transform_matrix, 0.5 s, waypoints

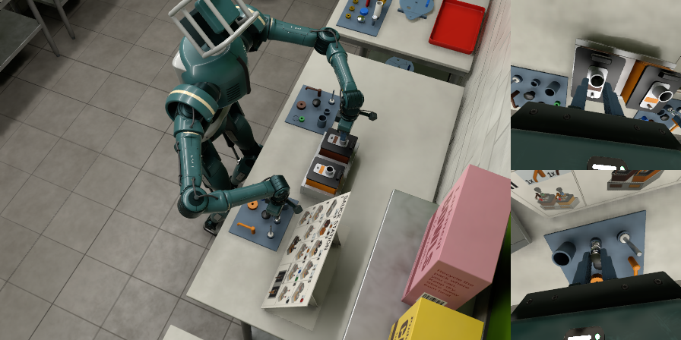R 403 -295 80, 0 0 -100, 0 -100 0, 17. L 527 72 179, 1 0 -100, 0 -100 0, 27. Base. Camera 664 -1018 1679, -22 46 -86, 91 41 -2
right matrix: 1.000 -0.002 0.003 0.403 -0.002 -1.000 0.003 -0.295 0.003 -0.003 -1.000 0.080; gripper: 0.017
left matrix: 1.000 0.000 0.006 0.527 0.000 -1.000 -0.003 0.072 0.006 0.003 -1.000 0.179; gripper: 0.027
base: 0.000 0.000 0.000

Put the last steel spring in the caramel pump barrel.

right matrix: 1.000 0.007 0.000 0.440 0.007 -1.000 -0.003 -0.226 0.000 0.003 -1.000 0.204; gripper: 0.000
left matrix: 1.000 0.001 -0.001 0.463 0.000 -1.000 -0.004 0.209 -0.001 0.004 -1.000 0.172; gripper: 0.024
